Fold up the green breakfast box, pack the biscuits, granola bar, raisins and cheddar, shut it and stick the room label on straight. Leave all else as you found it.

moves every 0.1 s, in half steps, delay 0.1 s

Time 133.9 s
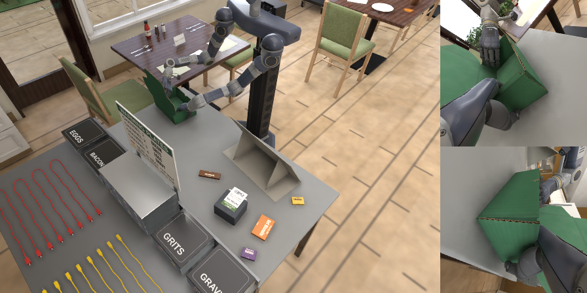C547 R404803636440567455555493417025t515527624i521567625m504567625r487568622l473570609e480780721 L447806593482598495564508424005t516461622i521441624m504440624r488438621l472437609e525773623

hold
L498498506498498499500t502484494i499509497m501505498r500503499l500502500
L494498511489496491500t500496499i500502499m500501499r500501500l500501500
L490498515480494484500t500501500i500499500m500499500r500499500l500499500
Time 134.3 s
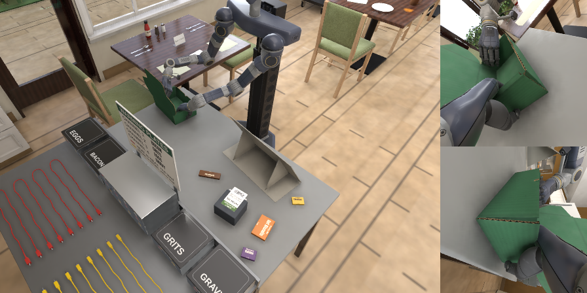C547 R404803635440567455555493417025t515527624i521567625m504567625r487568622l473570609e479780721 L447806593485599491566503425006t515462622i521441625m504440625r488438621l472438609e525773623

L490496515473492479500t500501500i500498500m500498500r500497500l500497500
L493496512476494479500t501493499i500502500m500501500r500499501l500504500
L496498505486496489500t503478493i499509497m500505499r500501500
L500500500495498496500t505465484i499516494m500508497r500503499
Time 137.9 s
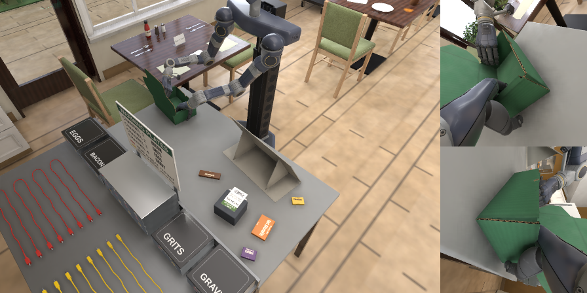C547 R404803636440567455555493417025t515527624i521567625m504567625r487568622l473570609e480780721 L447805593481597485566501425034t515476624i521426625m504428625r488428621l473426609e527774625

L500500500496500505500e505502509
L497498500487500520500m500502500e529518518
L494494501477500533500i500499500m499500500r500505500l499504500
L496494499473500537500t501491498i500504499m500502499r500504500
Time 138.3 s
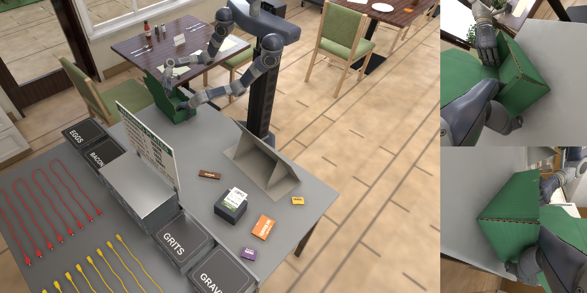C547 R404803636440567455555493417025t515527624i521567625m504567625r487568622l473570609e480780721 L446805593472593479566503425031t515476624i521429625m504429625r488430621l473428609e530776627

L494496498470498535500t502482495i500509498m500504498l500503500
L496498499468492528500t503473491i499515497m500507498r500504499
L496498502472492519500t502481493i499511497m500505499r500504499
L496496505485496509500t502480491i499511496m500505498r500504499
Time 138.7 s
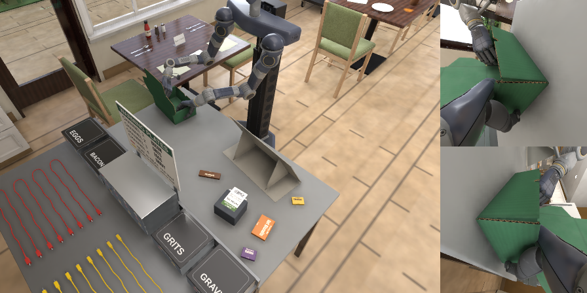C547 R404803636440567455555493417025t515527624i521567625m504567625r487568622l473570609e479780721 L444803591453576456568500427009t516461620i520437624m504435623r488435621l473431609e547784629

Lm500503499
Lt502479491i500513497m500507499r500503499l500505500
L498500506502504504500t502479490r500503499
L500498503507510508500t502478490i500513496m500507499l500505500
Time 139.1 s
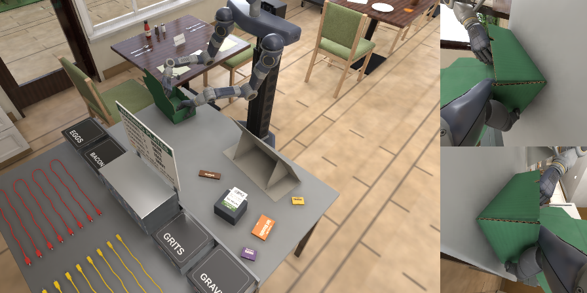C547 R404803636441567455555493417025t515527624i521567625m504567625r487568622l473570609e479780721 L444803591452575454569499427005t517460621i521440623m504438623r488436621l473434609e547784629

L503498500510512510500t502476488i499513495m501507498l500504500
L501496498507508508500t502475488r500502500
L500496500t502474488m500507498
Lt502473487i500513495
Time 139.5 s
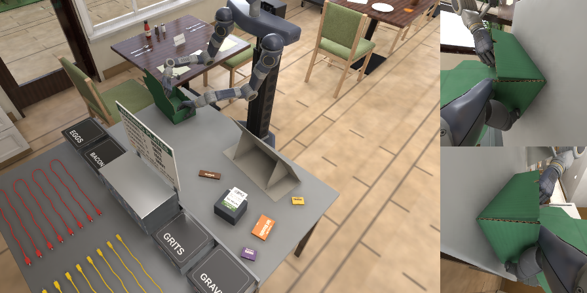C547 R404803636440567455555493417025t515527624i521567625m504567625r487568622l473570609e480780721 L444803591448575460565505424004t517460621i520441624m505439624r487437621l473437609e548785628

Lm500507497r500503499
L500500500
L497506500499504504500m501508496
L494510501499504502500t501473486
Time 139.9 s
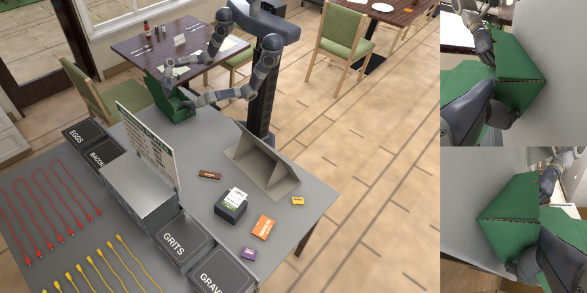C547 R404803636440567455555493417025t515527624i521567625m504567625r487568622l473570609e480780721 L443803591447575460564504424004t517460622i521442624m504440624r487438621l473437609e547784628

L496516502499502502500l500502499
L499524502497500500500
L502530501
L500534500497500500500t503473486i499514494m500508497e512504504
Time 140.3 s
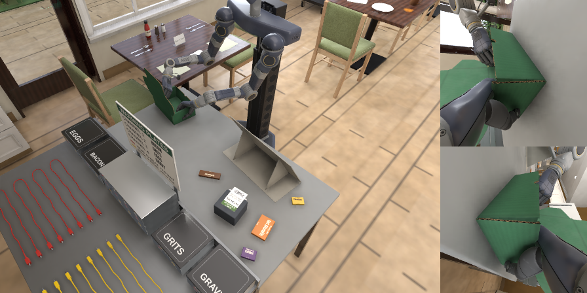C547 R404803636440567455555493417025t515527624i521567625m504567625r487568622l473570609e479780721 L443804591448575459565503424004t516460622i521442624m505440624r487438621l472438609e547784628

L500536500
L499538502t503477490i500512496m500506498r501502500l501501500
L500538500t502482492i500509497m500505498r501501500
Lt502486495i500507498m500504499
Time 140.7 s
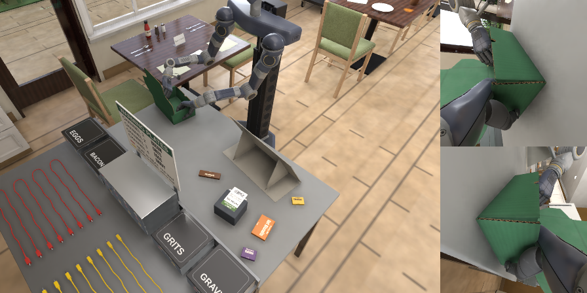C547 R405803636440566455555493417025t515527624i521567625m504567625r487568622l473570609e479780721 L443804591448575459565504424004t515460622i520442624m504440624r488438621l472437609e546784629

L500538500496502499500t502491497i500504499m500502499
Lt501494499i501502500m500501500r499500500l500501500
L501534498t502496499i501501500
Lt502496499
